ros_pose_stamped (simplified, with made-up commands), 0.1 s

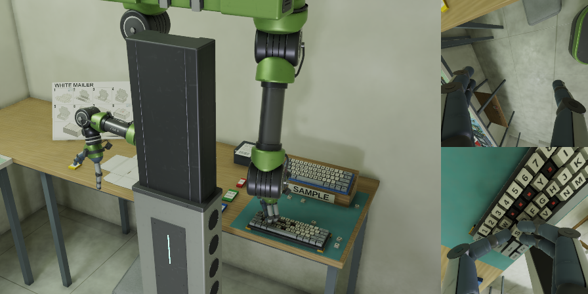R 284 -139 831, -5 -5 -100, -71 -70 7, 10, tips 0 -13 129, 12 13 131, -12 14 131. L 46 524 976, -4 36 -93, -27 -90 -33, 126, tips 0 75 145, 12 -74 147, -12 -74 147. Base. Camera -1126 -686 1933, 78 42 -47, 47 -88 0
right_pose: {position: {x: 0.2842, y: -0.1386, z: 0.8306}, orientation: {x: 0.923, y: -0.383, z: -0.016, w: 0.032}}
right_gripper: {position: 0.0095}
right_thumb: {thumb_x: 0.0000, thumb_y: -0.0133, thumb_z: 0.1291}
right_index: {index_x: 0.0115, index_y: 0.0127, index_z: 0.1308}
right_middle: {middle_x: -0.0115, middle_y: 0.0140, middle_z: 0.1310}
left_pose: {position: {x: 0.0460, y: 0.5241, z: 0.9764}, orientation: {x: -0.974, y: 0.133, z: 0.043, w: 0.177}}
left_gripper: {position: 0.1261}
left_thumb: {thumb_x: 0.0000, thumb_y: 0.0752, thumb_z: 0.1454}
left_index: {index_x: 0.0115, index_y: -0.0741, index_z: 0.1465}
left_middle: {middle_x: -0.0115, middle_y: -0.0741, middle_z: 0.1465}
base: {forward: 0.0000, left: 0.0000, turn_left: 0.000}

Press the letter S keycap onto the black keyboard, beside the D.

right_pose: {position: {x: 0.2844, y: -0.1385, z: 0.8307}, orientation: {x: 0.923, y: -0.383, z: -0.015, w: 0.032}}
right_gripper: {position: 0.0156}
right_thumb: {thumb_x: 0.0000, thumb_y: -0.0173, thumb_z: 0.1291}
right_index: {index_x: 0.0115, index_y: 0.0167, index_z: 0.1308}
right_middle: {middle_x: -0.0115, middle_y: 0.0180, middle_z: 0.1310}
left_pose: {position: {x: 0.0459, y: 0.5243, z: 0.9763}, orientation: {x: -0.974, y: 0.133, z: 0.043, w: 0.177}}
base: {forward: 0.0001, left: 0.0000, turn_left: 0.000}
